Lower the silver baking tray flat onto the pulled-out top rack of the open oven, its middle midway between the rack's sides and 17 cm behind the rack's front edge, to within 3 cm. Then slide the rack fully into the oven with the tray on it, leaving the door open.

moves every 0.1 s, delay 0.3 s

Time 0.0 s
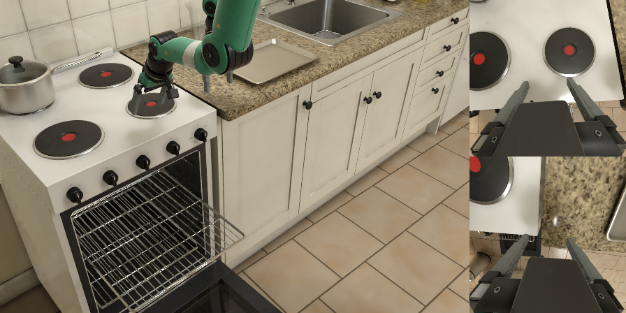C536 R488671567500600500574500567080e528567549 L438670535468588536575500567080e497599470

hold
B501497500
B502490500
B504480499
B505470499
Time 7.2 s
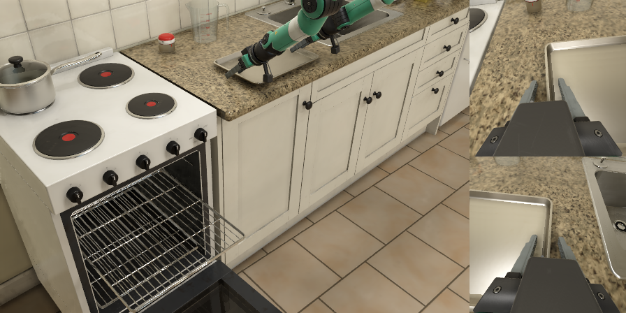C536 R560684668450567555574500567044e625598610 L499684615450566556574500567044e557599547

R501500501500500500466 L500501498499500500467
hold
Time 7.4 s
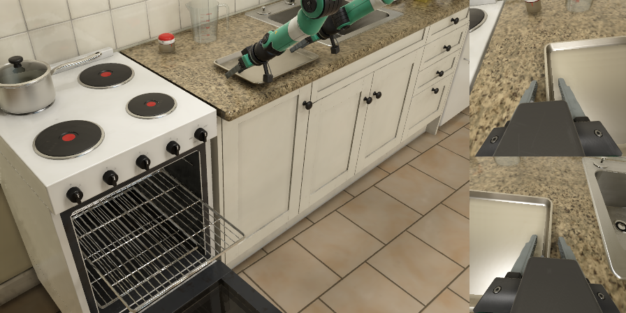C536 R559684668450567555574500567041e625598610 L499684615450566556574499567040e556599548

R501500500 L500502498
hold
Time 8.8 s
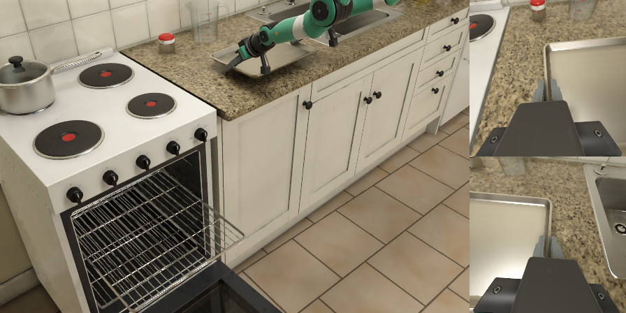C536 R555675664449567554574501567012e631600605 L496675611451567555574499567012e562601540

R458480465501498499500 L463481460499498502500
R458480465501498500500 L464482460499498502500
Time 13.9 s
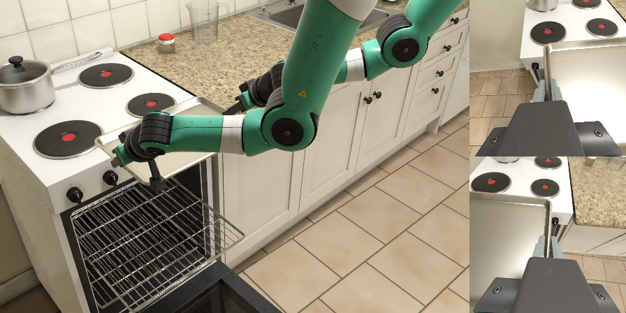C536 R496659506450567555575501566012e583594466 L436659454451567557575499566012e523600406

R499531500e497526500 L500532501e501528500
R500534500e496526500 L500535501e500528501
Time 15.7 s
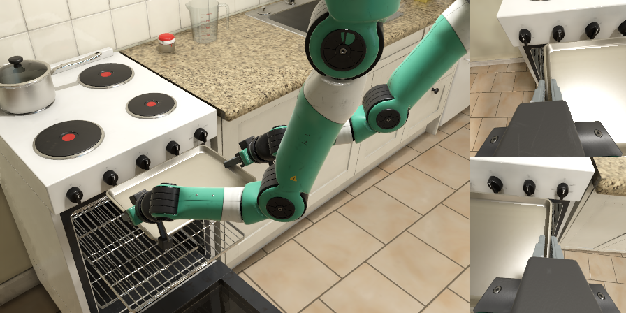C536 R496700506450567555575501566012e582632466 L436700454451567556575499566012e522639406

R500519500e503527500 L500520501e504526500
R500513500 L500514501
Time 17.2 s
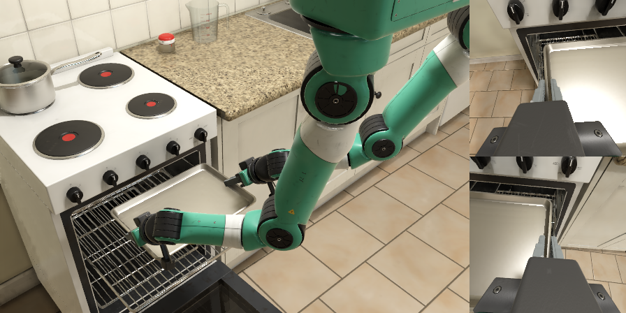C536 R496716506450567555575501566012e583652466 L436716454451567556575499566012e523658406

R500529500e498527500 L500529501e502528500
R500527500e500527500 L500527501e502528500
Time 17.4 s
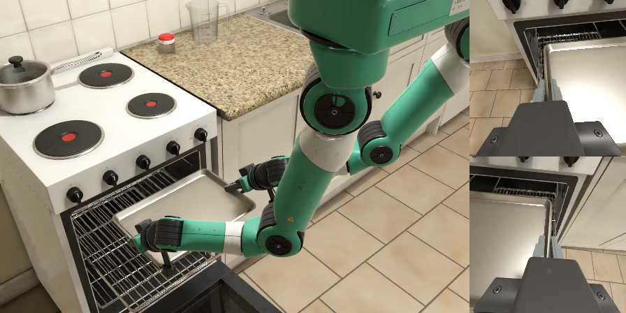C536 R496722506450567555575501566012e582656466 L436722454451567557575499566012e523663406

R499527500e499527500 L500527501e502528500
R499527500e499527500 L500527501e502528500
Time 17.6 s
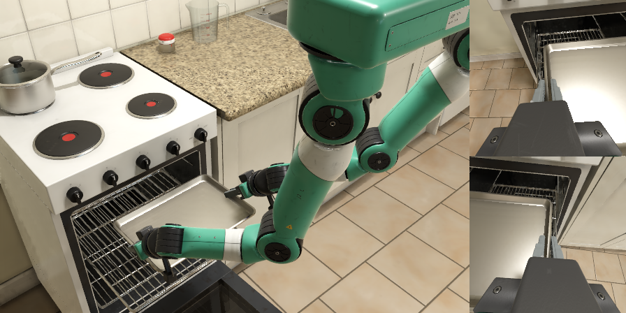C536 R496727506450567555575501567012e582660466 L436727454451567556575499566012e522668406

R499528500e499527500 L500528501e502528500
R500528501e499527500 L500529501e502528500
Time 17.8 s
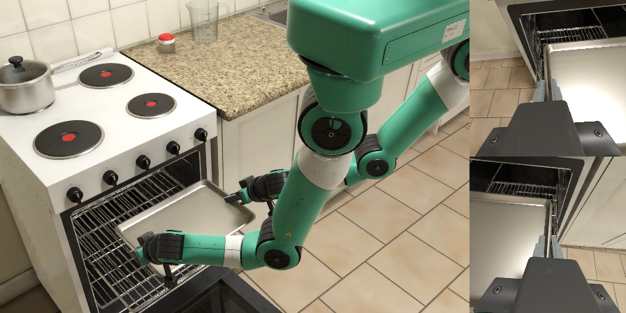C536 R496732506450567555575501566012e582665466 L436732454451567556575499566012e522672406

R500527500e499527500 L500528501e502528500
R500527500e500527500 L500528501e502528500
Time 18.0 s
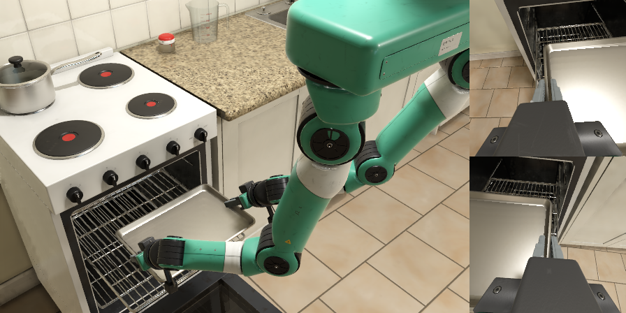C536 R496737506450567555575501566012e582670466 L436736454451567556575499566012e522677406

R499527500e499527500 L500528501e502528500
R499528500e499527500 L500528500e502528500
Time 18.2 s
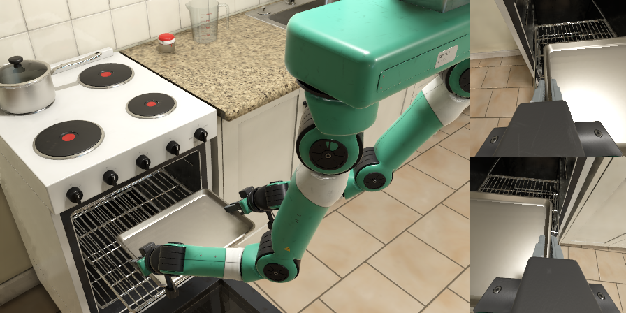C536 R496741506450567555575501566012e582675466 L436741454451567556575499566012e522682406

R499527500e500527500 L500527500e502528500
R499526500e500527500 L500527501e503528500
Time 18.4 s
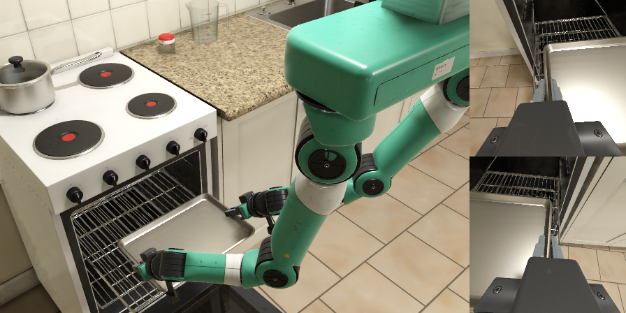C536 R496746506450567555575501566012e582679466 L436746454451567557575499566012e522686406

R500527500e500527500 L500527501e502528500
R500525500e501528500 L500526501e503528500
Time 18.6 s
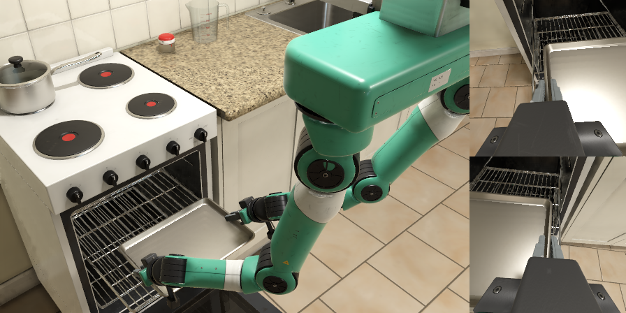C536 R496751506450567555575501566012e582684466 L436751454451567556575499566012e522691406

R500521500e503529500 L500522501e504528500
R500515500e503523500 L500516501e504522500
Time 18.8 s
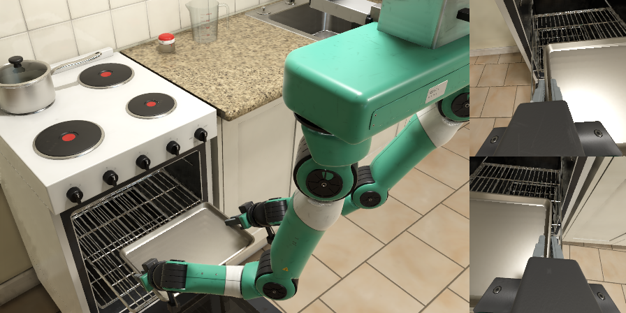C536 R496755506450567555575501567012e582689466 L436755454451567556575499566012e522696406

R499509500 L500509501
hold
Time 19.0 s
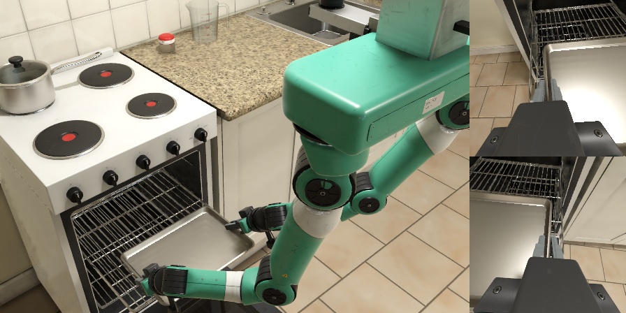C536 R496760506450567555575501566012e582693466 L436760454451567556575499566012e522700406

hold
hold
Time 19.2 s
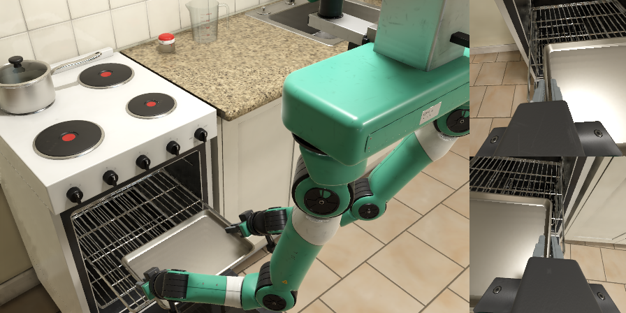C536 R496763506450567555575501566012e583699466 L436763454451567557575499566012e523706406

hold
B503500500
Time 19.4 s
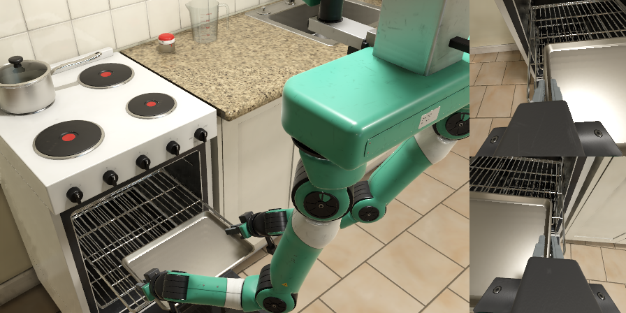C536 R496764506450567555575501566012e583699466 L436764454451567556575499566012e523706406

B513502500
B527504500
B541506500
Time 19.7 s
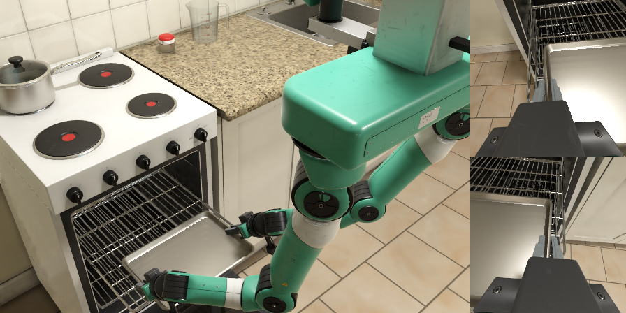C536 R496764506450567555575501566012e582699467 L436764454451567556575499566012e523706406

B551508500
B554509500
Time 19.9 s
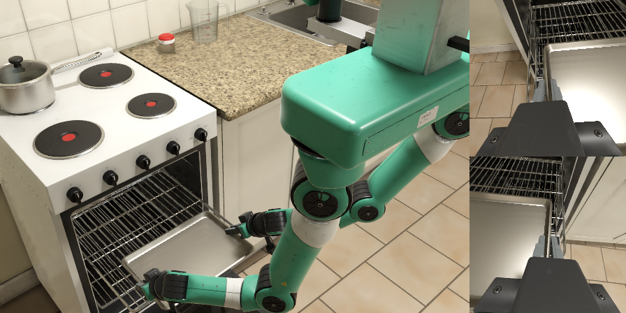C536 R496764507450567555575501566012e581699468 L435764455451567556575499566012e521706407

B550508500
B540506500
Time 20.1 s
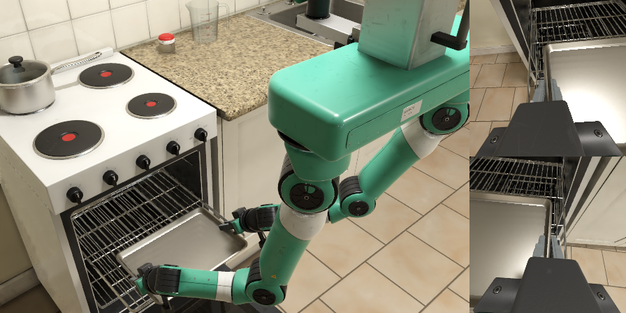C536 R489764513450567555575501566012e575699473 L429764461451567556575499566012e515706413

B526504500
B510502500
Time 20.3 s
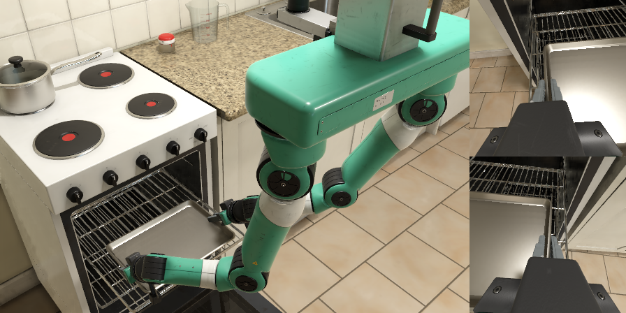C536 R480764522450567555575501566012e566699482 L419764470451566557575499566012e506706421

hold
hold
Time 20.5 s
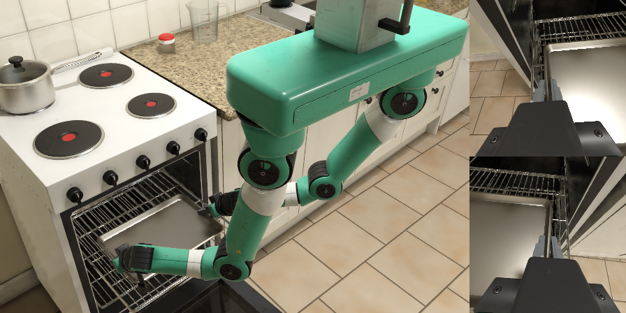C536 R472764529450567555575501566012e559699488 L412763477451566557575499566012e499706428

hold
R498499502
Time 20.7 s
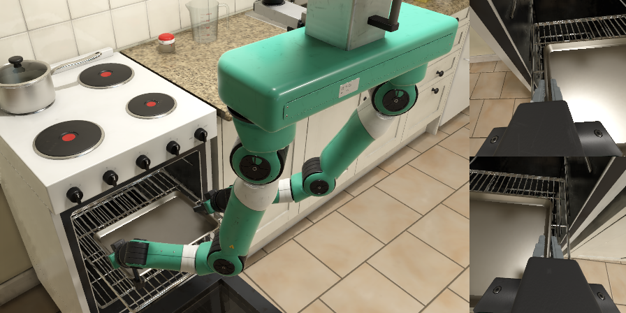C536 R470764531450567555575501566012e557699491 L409764479451566557575499566012e497706430

hold
hold
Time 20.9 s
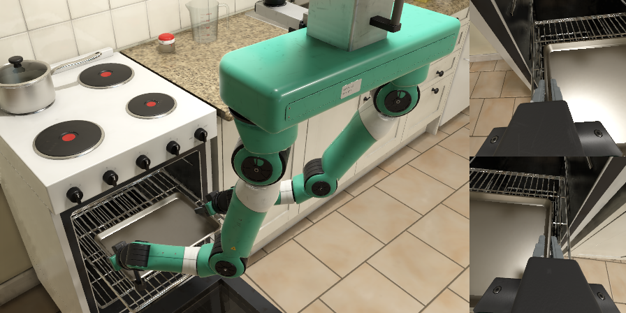C536 R471764530450567555575501566012e557699490 L411764478451567556575499566012e498706430

R499504502 L501506503499499501500
R498509505 L501511506
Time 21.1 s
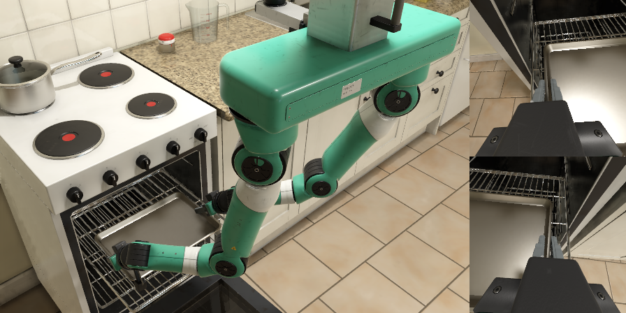C536 R471764530450567555575501566012e558699490 L410764478451566556575499566012e498706430

R499513506 L501514507
R500514504 L501514506
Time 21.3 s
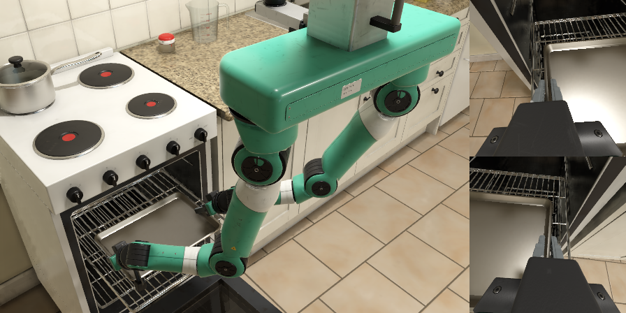C536 R471764530450567555575501566012e557699490 L411764478451567556575499566012e498706430

R500513502 L501513503
R500511500500499499500 L501512501
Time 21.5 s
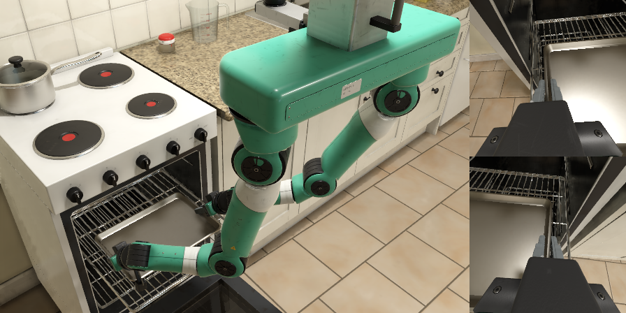C536 R471766531450567555575501567012e556698491 L410766479451566556575499567012e497706430

R499507499
hold
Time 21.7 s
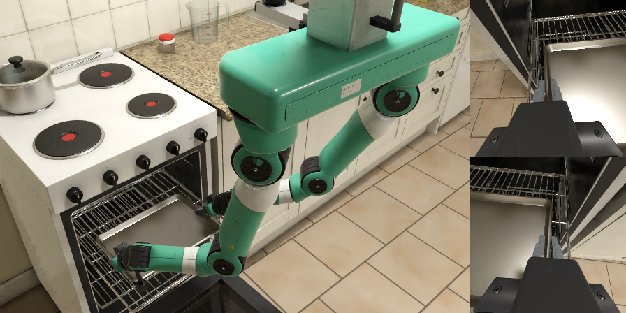C536 R471768532450567555575501567012e555698491 L411768480451566556575499567012e496706430

L501503500
R500502499500499499500
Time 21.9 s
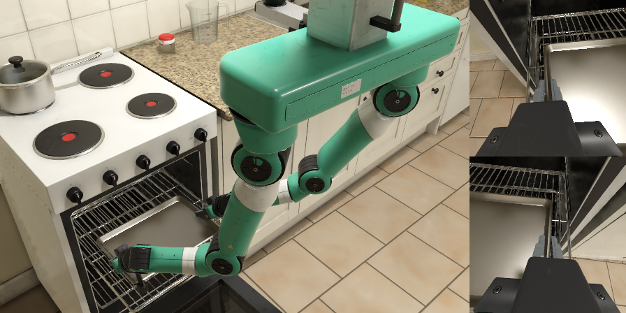C536 R471770532450567555575501567012e553697491 L411770480451567556575499567012e496705431

hold
hold
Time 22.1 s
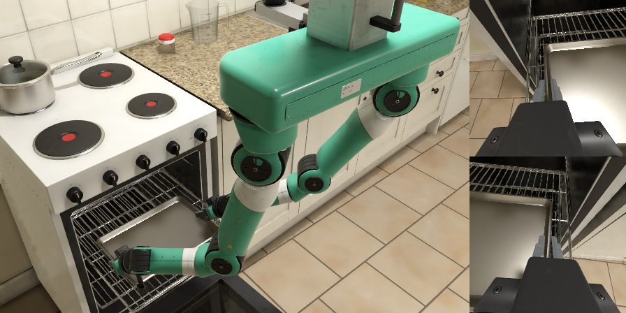C536 R471770532450567555575501567012e553697491 L411770480450566556574499567012e495705431

hold
R500502499500499499528 L501502500498500500528
hold
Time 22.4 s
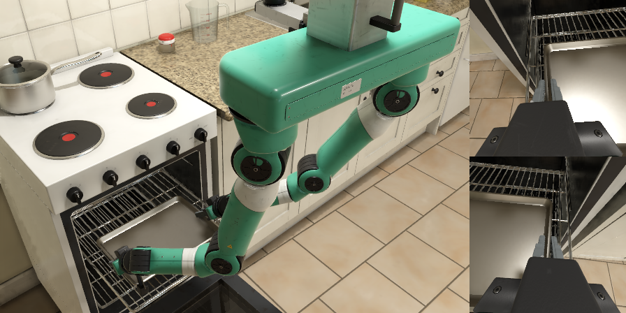C536 R471770532450567555574501567012e553697491 L411770480450566556574499567012e495705431

hold
hold
hold
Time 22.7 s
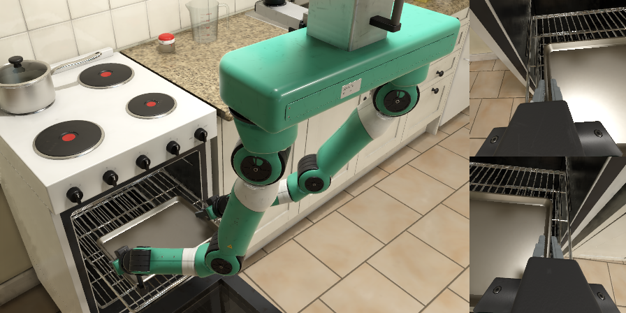C536 R471770532450567555574501567012e553697491 L411770480450566556574499567012e495705431

hold
hold
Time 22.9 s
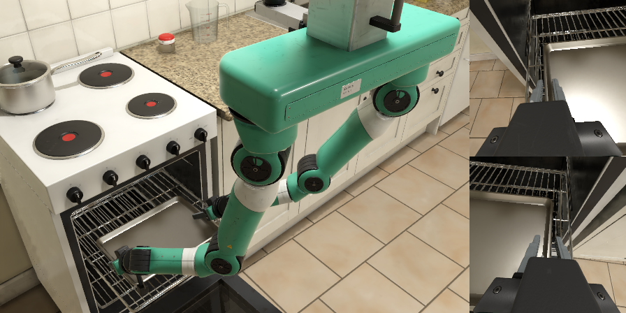C536 R471770532450567555574501567039e553697491 L411771480451566556575499567026e495705431

hold
hold
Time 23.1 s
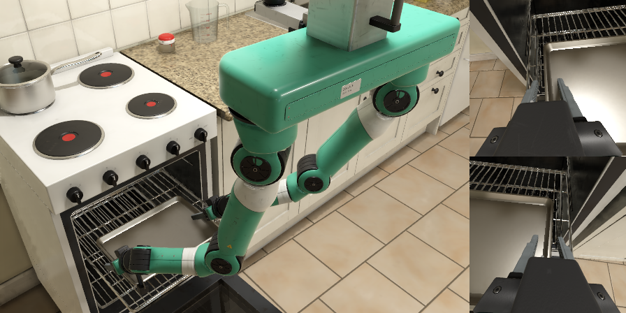C536 R471770532449567555574501567040e553697491 L411771480450567556575500567040e496705431

R503495498 L503494497
R506487495 L506486494
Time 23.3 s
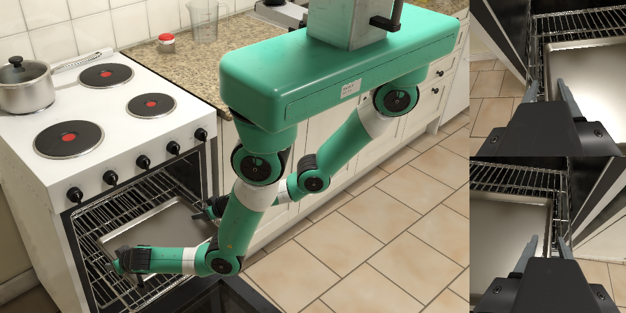C536 R471770532449567555574501567040e553697491 L411771480450567556575500567040e496705431

R510479491501500500500 L510478491
R514477488501499501500 L514475491
R521480485502495502500 L523481491
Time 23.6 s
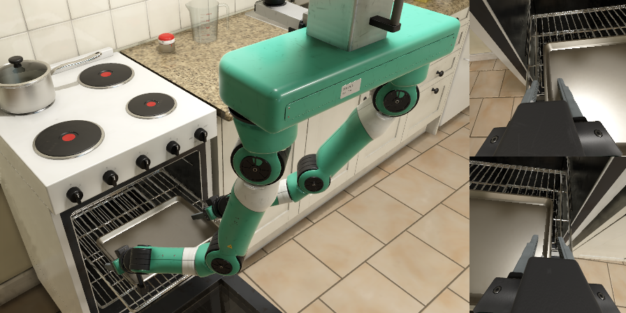C536 R471770532450567555574501567040e554697491 L411770480450567555575500567040e496706431

R528485482503492503500 L533489492
R534489479504489504500 L546496491
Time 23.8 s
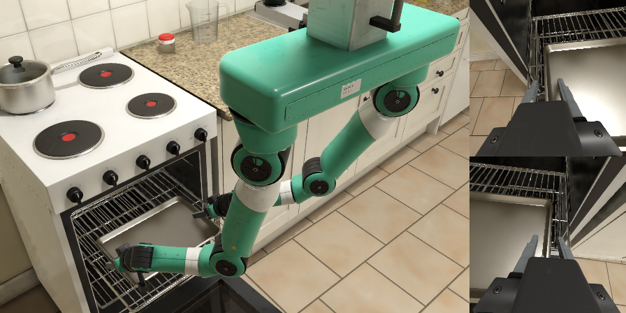C536 R472767530450567555574500567040e558699490 L412767478450567555574500567040e499706430

R536491478505488505500 L555500490
R531493482504489505500 L562501489499500500500
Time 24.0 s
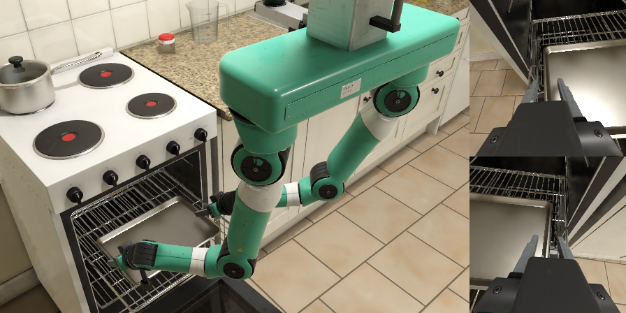C536 R475763528448566554573501569040e564702489 L415763477450567555574500567040e504707428

R524495486503491504500 L565500488499500500460
R514497492 L567500488
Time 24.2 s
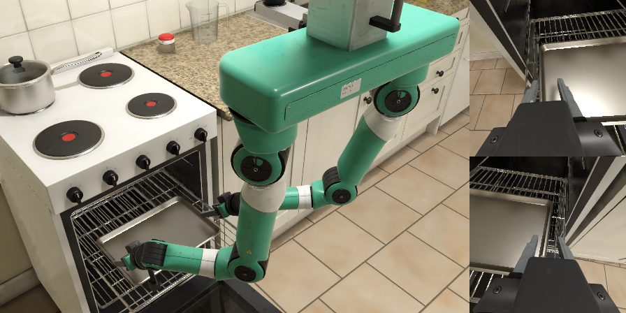C536 R480761524444564552568500573040e573705488 L422762475450567555574500567040e511708427

R506498496501497501500 L566500488
L566501488500500499500
